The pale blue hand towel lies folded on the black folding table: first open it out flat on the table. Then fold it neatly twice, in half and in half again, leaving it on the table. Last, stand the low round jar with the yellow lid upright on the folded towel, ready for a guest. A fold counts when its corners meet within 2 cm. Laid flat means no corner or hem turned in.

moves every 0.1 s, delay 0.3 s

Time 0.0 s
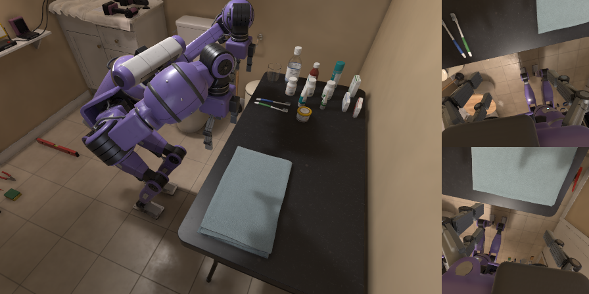C546 R493635394500600500462500407128e425613362 L513638482500600500463500407128e505610559

hold
R500497500 L499498500e503502498
R499492500e498492501 L499492500e507505495
R498485501e497486502 L499485501e508501494
R498479501e498480503 L499479501e503491496
R499474501500500499500e499477504 L499475500500500499500e498481497
R500473500e500478504 L499473500e496478497
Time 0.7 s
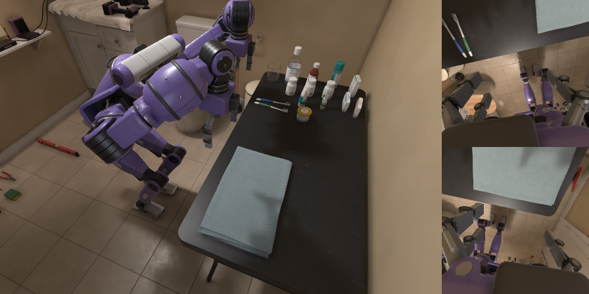C546 R493633394500600500462500407128e425611362 L512635482500600500462500407128e506611558

R500477500e500479504 L500477500e496479499
R501481500e499480503 L501481500e496480500
R501481500e498480503 L500481500e496480500
R500482500e498480503 L500482500e496481500
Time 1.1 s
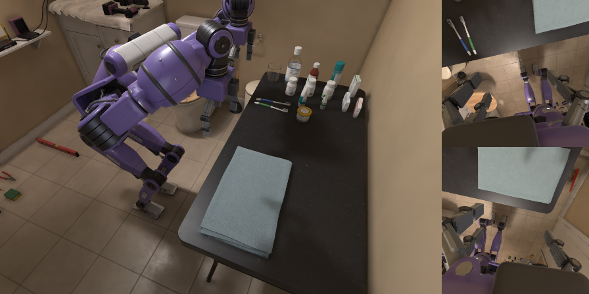C546 R492621395501600500462501407128e424601364 L512624483501600500463500407128e506604556

R500483500e499482503 L500483499e497482500
R500482500e499482503 L501482499e497482500
R500484499e498482502 L501483500e497482501
R500482499e499481503 L500482500e497481501
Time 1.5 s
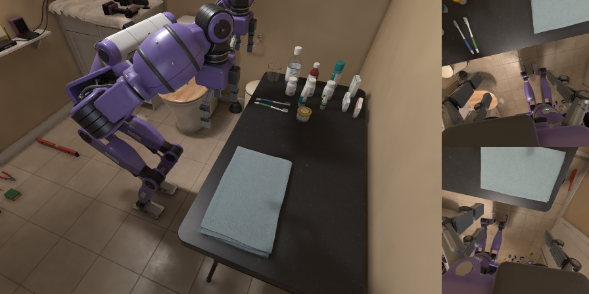C546 R492613395501600500462500407128e424592366 L512615483501600500463500407128e504595556

R501482500e499481503 L500482500e497481500
R501482500e500481503 L501482500e497482500
R501485500e499482503 L501484500500500501500e497482500
R501490500500500501500e499484501 L501490499e498485502
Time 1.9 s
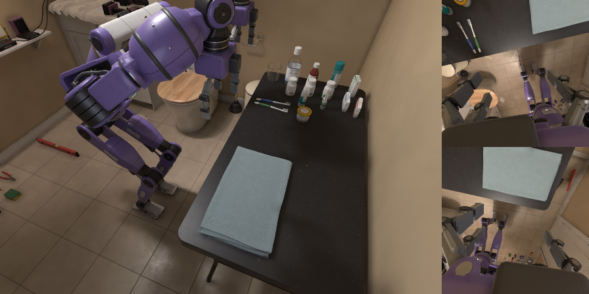C546 R492605394501600500462500407128e423584367 L512607482501600500463500407128e503587556

R501496499e500491500 Le499492502
hold
hold
hold
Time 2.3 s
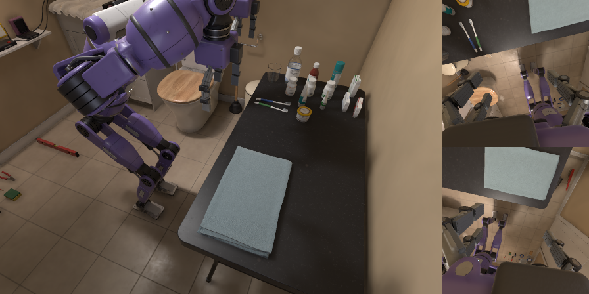C546 R493599394500600500462500407128e423576368 L512601482500600500463500407128e502580556

hold
hold
L500500499
L500501498499499501500
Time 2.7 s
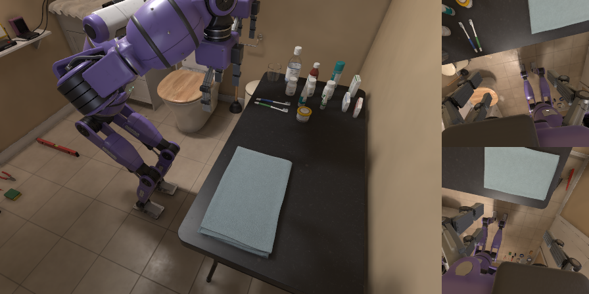C546 R493599394500600500462500407128e423576368 L512602482500600500463500407128e502579556

L499503495498497502500
L497505492496496503500
L496507489495495504500
L495508487494493506500e500503503
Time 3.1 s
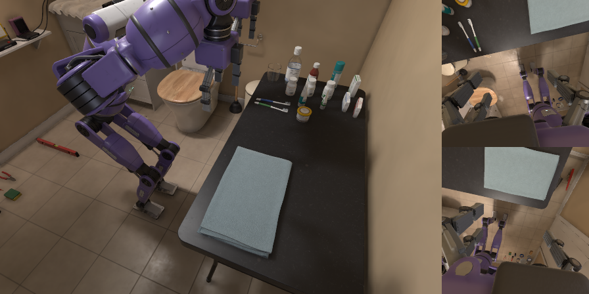C546 R493599394500600500462500407128e423576368 L512602482499600499464499407128e502579556

L494509484493492508500e500503503
L493510482492490509500e501505503
L493510480492488510500e501506504
L493510477491486512500e501506504
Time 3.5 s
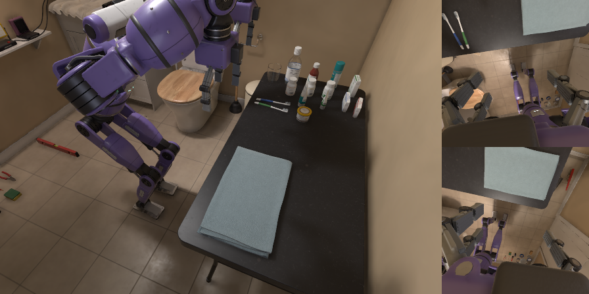C546 R493599394500600500462500407128e423576368 L510606476492599491473489404128e502581557

L492509475490484514500e502509505
L492508473490482516500e501509507
L493506471490480519500e501509506
L494504470490478521500e501510507
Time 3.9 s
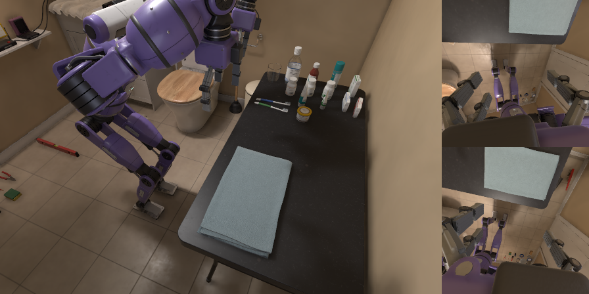C546 R493599394500600500462500407128e423576368 L507610466479595475496474404128e503583558

L497502469490475523500e501511508
L501499469490474526500e501511508
L507498470491472529500e500512510
L513497471491470531500e500512509
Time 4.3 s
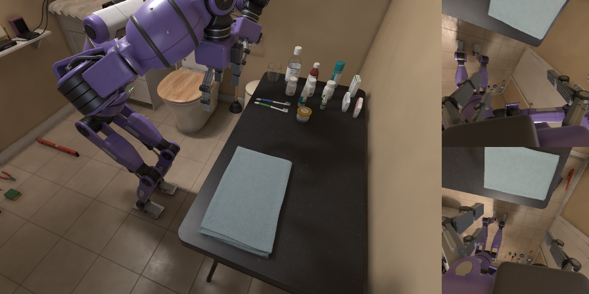C546 R493599394500600500462500407128e423576368 L504613453465581453535465413128e504587560

L520497472492469533500e500513509
L529497475493468535500e500513509
L538499480493466538500e499512510
L546503485493464540500
